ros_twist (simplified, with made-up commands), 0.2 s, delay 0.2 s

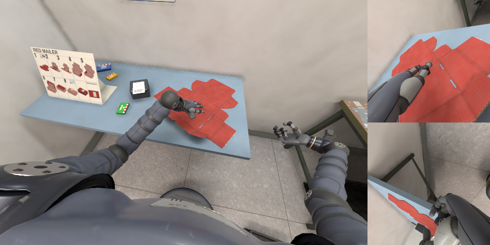R 598 -384 868, 47 82 31, 16 27 -95, 16, tips 17 25 106, 17 69 108, 6 43 75, -10 40 66, -21 39 60. L 521 87 875, -1 0 -100, -87 49 1, 32, tips 61 -100 76, 27 -143 98, 4 -152 104, -17 -142 101, -39 -120 89. Base. Camera 120 17 1406, 56 14 -82, 24 -97 0

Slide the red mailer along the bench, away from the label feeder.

right_twist: {linear: {x: 0.000, y: 0.000, z: 0.000}, angular: {x: 0.00, y: 0.00, z: 0.00}}
right_gripper: {position: 0.017}
right_thumb: {thumb_x: 0.000, thumb_y: 0.000, thumb_z: 0.000}
right_index: {index_x: 0.000, index_y: 0.000, index_z: 0.000}
right_middle: {middle_x: 0.000, middle_y: 0.000, middle_z: 0.000}
right_ring: {ring_x: 0.000, ring_y: 0.000, ring_z: 0.000}
right_little: {little_x: 0.000, little_y: 0.000, little_z: 0.000}
left_twist: {linear: {x: -0.004, y: -0.002, z: -0.031}, angular: {x: 0.01, y: -0.04, z: 0.00}}
left_gripper: {position: 0.028}
left_thumb: {thumb_x: -0.005, thumb_y: -0.003, thumb_z: -0.005}
left_index: {index_x: -0.001, index_y: 0.008, index_z: 0.011}
left_middle: {middle_x: 0.000, middle_y: 0.000, middle_z: 0.000}
left_ring: {ring_x: 0.000, ring_y: 0.000, ring_z: 0.000}
left_little: {little_x: -0.001, little_y: -0.003, little_z: -0.005}
cmd_vel: {linear: {x: 0.000, y: 0.000}, angular: {z: 0.00}}
